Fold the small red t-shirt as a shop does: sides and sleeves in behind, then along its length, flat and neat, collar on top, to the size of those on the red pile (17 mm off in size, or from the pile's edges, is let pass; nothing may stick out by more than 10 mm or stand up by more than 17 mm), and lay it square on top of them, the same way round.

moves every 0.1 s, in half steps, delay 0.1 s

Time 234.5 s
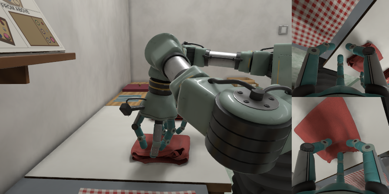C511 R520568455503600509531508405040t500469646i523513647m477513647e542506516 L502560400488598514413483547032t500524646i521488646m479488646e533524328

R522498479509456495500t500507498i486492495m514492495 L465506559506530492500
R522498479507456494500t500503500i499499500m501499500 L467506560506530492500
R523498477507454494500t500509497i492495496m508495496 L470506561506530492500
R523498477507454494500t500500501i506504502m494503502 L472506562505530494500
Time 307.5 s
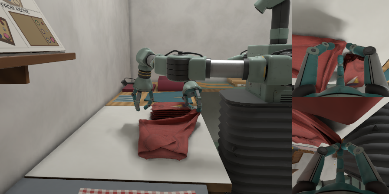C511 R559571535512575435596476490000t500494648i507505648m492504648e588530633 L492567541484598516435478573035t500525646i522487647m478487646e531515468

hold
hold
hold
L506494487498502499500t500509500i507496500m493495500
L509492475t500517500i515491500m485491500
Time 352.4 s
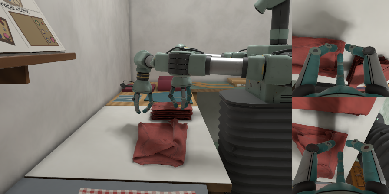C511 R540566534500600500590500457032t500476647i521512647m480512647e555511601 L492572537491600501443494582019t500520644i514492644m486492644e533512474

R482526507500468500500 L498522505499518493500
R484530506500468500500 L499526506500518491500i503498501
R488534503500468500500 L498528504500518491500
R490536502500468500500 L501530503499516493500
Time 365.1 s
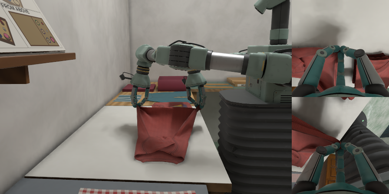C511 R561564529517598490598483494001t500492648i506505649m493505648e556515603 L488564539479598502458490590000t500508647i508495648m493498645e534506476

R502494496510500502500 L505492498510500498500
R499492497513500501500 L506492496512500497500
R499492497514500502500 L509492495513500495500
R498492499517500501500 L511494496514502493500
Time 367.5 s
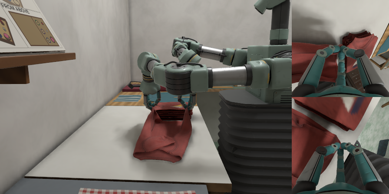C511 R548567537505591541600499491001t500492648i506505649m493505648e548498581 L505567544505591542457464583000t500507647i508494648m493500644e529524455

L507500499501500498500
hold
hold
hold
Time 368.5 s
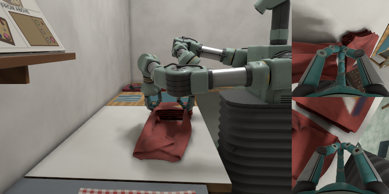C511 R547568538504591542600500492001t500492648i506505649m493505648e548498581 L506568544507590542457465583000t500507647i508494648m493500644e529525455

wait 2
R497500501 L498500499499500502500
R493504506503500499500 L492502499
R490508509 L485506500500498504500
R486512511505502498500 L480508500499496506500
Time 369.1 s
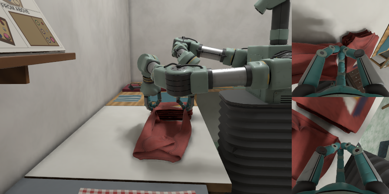C511 R547568538504591542600500492001t500492648i506505649m493505648e548498581 L506568544506591542457465583000t500507647i508494648m493500644e529525455

R484514512505502498500 L476512500500496509500
R481516513505502498500 L474514499500496509500
R478518514506502496500 L472516499500496509500
R476520514506502496500 L472518499500496509500m524510483
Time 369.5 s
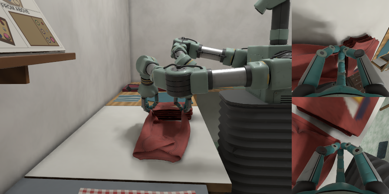C511 R544571540506589545600498491001t500492648i506505649m493505648e548499581 L501571544501591542457463582000t500507647i507494648m493500644e529526456

R475522511506502496500 L470520500500496509500
R474524510 L470522500500496511500
R474524508503502497500 L471524500498496510500
R474524508503502497500 L472524499496496509500
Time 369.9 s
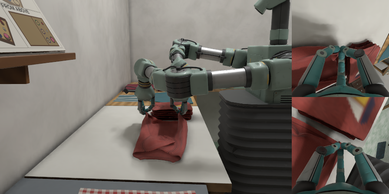C511 R540575542508588547599497490001t500492648i506505649m493505648e547500580 L496574544497591542457461581000t500507647i507494648m493500644e529527456

R475524506504502495500 L475524498497496507500
R478524505 L476524496495496506500
R479522504503502497500 L479522497497498507500
R481520503502502496500 L481520498495498506500
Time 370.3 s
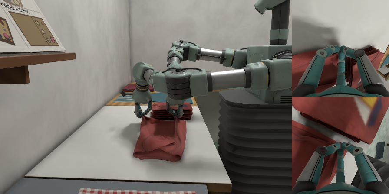C511 R536579543511587548599494488001t500492648i506505649m493505648e546503578 L492579544492591540457461581000t500507647i507494648m493500644e529529459

R486516502 L486518498
R488514501 L489516500498498505500
R493508501501500498500 L494510499
hold
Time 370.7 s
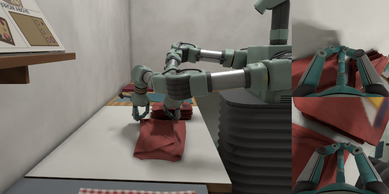C511 R533582544512586549599493487001t500492648i506505649m493505648e546504577 L489582544490592538457461582000t500507647i507494648m493500644e530529460

hold
L503498499500500500500
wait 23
Rt500525484i470481474m529482476
Rt500516490i480487484m520488485
Rt500501496i498497494m503498495
Rt500492499i508503498m493503499
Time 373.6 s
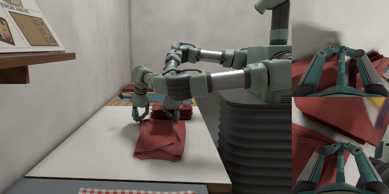C511 R533582544513586549599492488001t500491648i507505648m492505648e546505577 L489582544489592538457461582000t500507647i507494648m493501644e530530460

Rt500491499i508504498m492504498
Rt500491500i508505500m492505500
Rt500497500i504503500m496502500
Ri501501501m499501501
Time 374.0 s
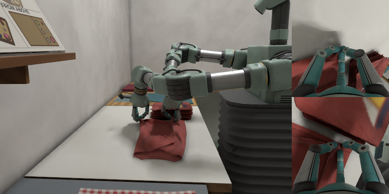C511 R533582544513586549599492488019t500482646i515509646m485509646e546505577 L489582544489592538457461582000t500507647i507494648m493501644e530530460

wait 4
R502494496
R501484492
R503472488
R505462485
R506456483497502501500
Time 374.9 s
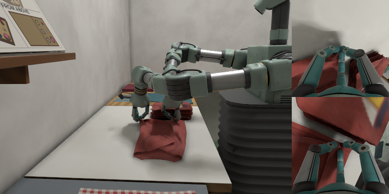C511 R533580543513586549599493488019t500483646i515509647m485509647e546503576 L489582544489592538457461582000t500507647i507494648m493501644e530530460

R509456484491506505500
R511458485486510507500
R516460488480512511500
R523460488477514512500
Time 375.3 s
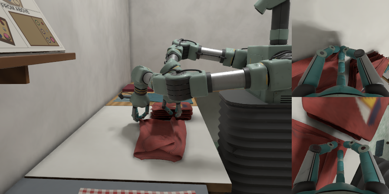C511 R534574540512589545599494485019t500483646i515509647m485509647e547500579 L489582544489592538457461582000t500507647i507494648m493501644e530530460

R527460488475514513500
R534462489475514513500
R538466488475514513500
R542470490475514513500 L503496497
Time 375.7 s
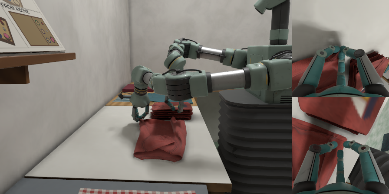C511 R537569538509594534598498479019t500483646i515509647m485509647e549499585 L489582544489592538457461582000t500507647i507494648m493501644e530530460

R545476492475514511500 L507494499501500498500
R547480493476514509500 L511490500502502496500
R546484494478512510500 L516486503502502495500
R544488494481510509500 L521484503504502495500
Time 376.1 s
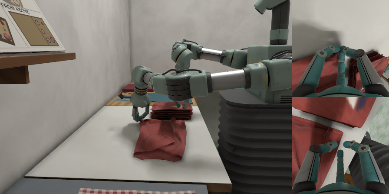C511 R543565537505598520596501472019t500483646i515509647m485509647e552502593 L489582544490592538457461582000t500507647i507494648m493501644e530530460

R539492496483508508500 L525484502505502494500
R533494495489508506500 L528484501505502494500
R523496497492506503500 L530486502506504492500
L532488501506504492500
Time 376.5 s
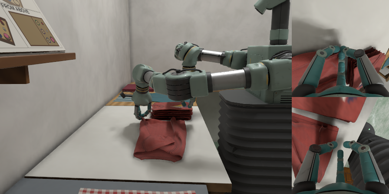C511 R550564536501599510594503467019t500483646i515509647m485509647e555505599 L493580545493591541457461581000t500507647i507494648m493501644e530530458

L535490500506504492500
L538492499505504494500
L539494500503502493500
L543496502503502493500
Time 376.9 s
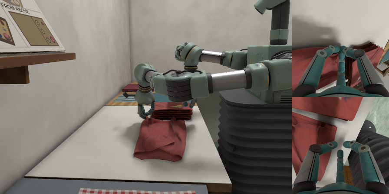C511 R551564536501600509594502466019t500483646i515509647m485509647e555506600 L498578546498590543457460581000t500507647i507494648m493501644e529531456

L543496502503502493500
L544496500505504494500
L543496497505504494500
L543496497505504494500
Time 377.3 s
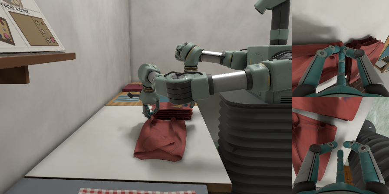C511 R551564536501600509594502466019t500483646i515509647m485509647e555506600 L505578546502589545456460581000t500507647i507494648m493501644e529532454

L543498497504502495500
L542500499
L538504497504500500500e504526486
L537506497504500500500
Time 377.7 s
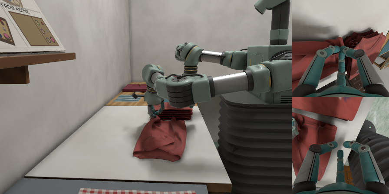C511 R551564536501600509594502466019t500483646i515509647m485509647e555506600 L511578546504588547456460580000t500507647i507494648m493501644e530534451

L533508495
L532510497503500499500
L528510497503500499500
L528510497
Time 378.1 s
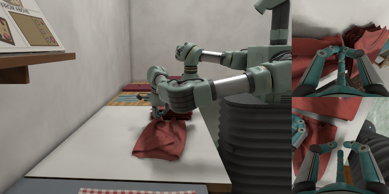C511 R551564536501600509594502466019t500483646i515509647m485509647e555506600 L515580546504587548456458580000t500507647i507494648m493501644e530537450

L524508495
L519506496502500501500
L512504497
hold
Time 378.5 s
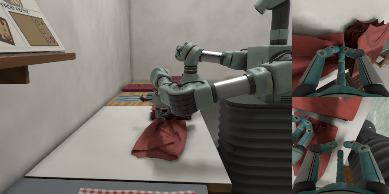C511 R551564536501600509594502466019t500483646i515509647m485509647e555506600 L519581545505587549456458579000t500507647i507494648m493501644e531539448

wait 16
Lt500478486i474518478m523509484
Lt500488492i484512487m513504492
Lt500502497i500503496m499496500
Lt500509500i508498499m492492503
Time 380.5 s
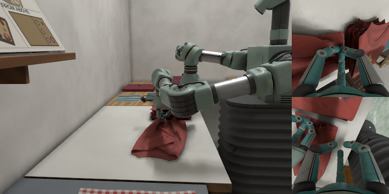C511 R551564536501600509594502466019t500483646i515509647m485509647e555506600 L519582545504587550456457579001t500508646i507494647m492501643e531540448

Lt500510500i509497499m491491503
Lt500507501i509496501m492490503
Li504498501m497496501
Li501499501m500499501
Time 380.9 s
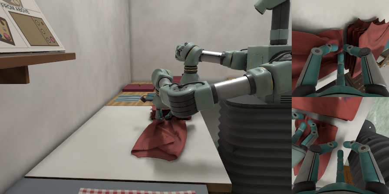C511 R551564536501600509594502466019t500483646i515509647m485509647e555506600 L519582545504587550456457579019t500517647i515491647m484491647e531540448

Lm501501500
Li499500500
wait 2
L503494497
L502484495
L501470487
L497452481
L495446476
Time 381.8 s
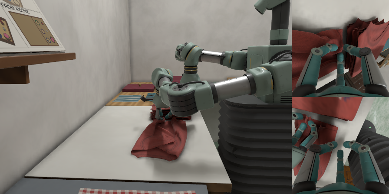C511 R551564536501600509594502466019t500483646i515509647m485509647e555506600 L519580545504587550456457579019t500517647i515492646m485491647e530539447

L497458481
hold
hold
hold
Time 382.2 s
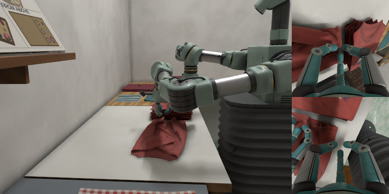C511 R551564536501600509594502466019t500483646i515509647m485509647e555506600 L519574542504587550456457579019t500517647i515492646m485491647e530535445

hold
L499492488497504501500t500507500i506496500m494497500
L497488477495506502500t500515500i513492500m487492500
L491484465491508505500t500522500i520489500m481488500
L491482457489510506500t500525500i523487500m477486500
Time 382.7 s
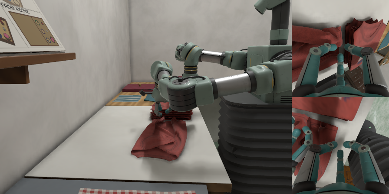C511 R551564536501600509594502466019t500483646i515509647m485509647e555506600 L518573541505587549457458580030t500524647i519489646m480489647e529534444

L491480452486514507500t500522500i521488500m480488500
L491478446486516507500
L489476440483516508500i507496500
L489476436483516508500
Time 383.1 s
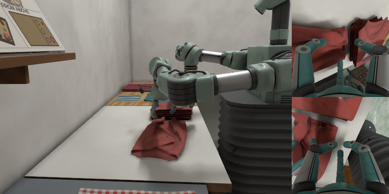C511 R551564536501600509594502466019t500483646i515509647m485509647e555506600 L517571534505590543464462585085t500551647i543475647m457475647e529529441

L487476431481518509500
L489480427479520508500
L489482423478522510500
L489484421478522510500
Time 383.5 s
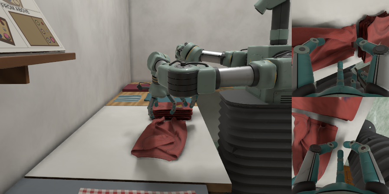C511 R551564536501600509594502466019t500483646i515509647m485509647e555506600 L515568524504594534474468591089t500553647i546474647m455473647e529521436

L491488417478522510500
L494492416481522509500
L494496414482522505500
L494496414485522504500
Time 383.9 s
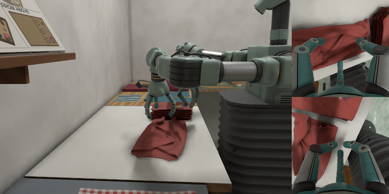C511 R551564536501600509594502466019t500483646i515509647m485509647e555506600 L513566510502598521488479597090t500553647i546474647m455473647e530513428

L494498414485522504500
L495498417487522505500
L497500418488522503500
L496500420488520503500
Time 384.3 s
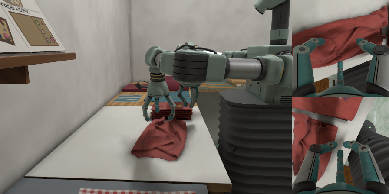C511 R551564536501600509594502466019t500483646i515509647m485509647e555506600 L512566496502599514500486599090t500553647i546474647m455473647e532509420

L497502422488520503500
L498504427488518503500
L499504429488518501500
L499506434490516502500e514500463
